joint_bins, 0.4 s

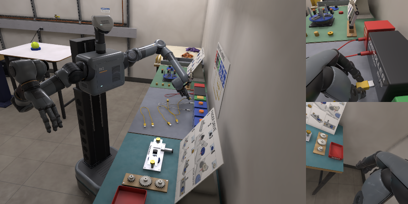R joints -19 64 60 123 83 -99 7, 370 -526 316, 0 0 -100, 100 0 0, 96, tips 17 -13 122, 29 106 123, 6 107 125, -18 107 121. L joints 44 101 -71 107 -126 81 -4, 419 552 47, 45 30 -84, 66 -74 9, 2, tips 17 -33 124, 24 -58 125, 6 -45 63, -14 -43 56. Torso joints 619. Base. Camera 1128 -827 789, -54 70 -46, 78 63 4

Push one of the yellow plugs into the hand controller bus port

128 128 128 128 128 128 128 255 128 128 128 128 128 128 128 128 128 128 128 128 129 125 129 123 128 129 125 0 128 128 128 128 128 128 128 128 128 128 128 128 128 128 128 128
